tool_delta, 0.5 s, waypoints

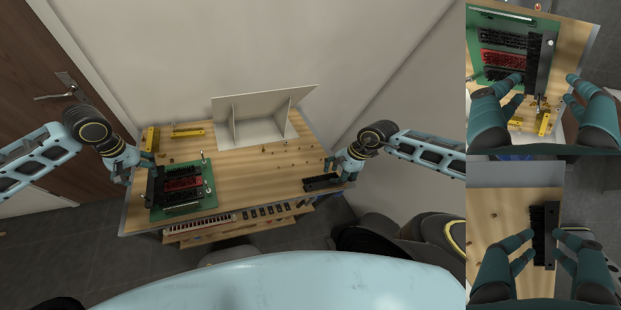R 391 531 289, 0 100 0, 20 0 -98, 27, tips 18 -21 131, 19 21 131, -19 21 131, -19 -21 131. L -301 447 245, 1 100 2, -93 2 -37, 66, tips 19 41 131, 19 -41 131, -19 -41 131, -19 41 131. Base. Head -11 54. Camera 609, 0 81 58, 100 0 0

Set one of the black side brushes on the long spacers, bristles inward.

R501502500500500499501t500499500i500500500m500500500r500500500 L388568546498500406501t500500500i500499500m500499500r500500500 B500500500
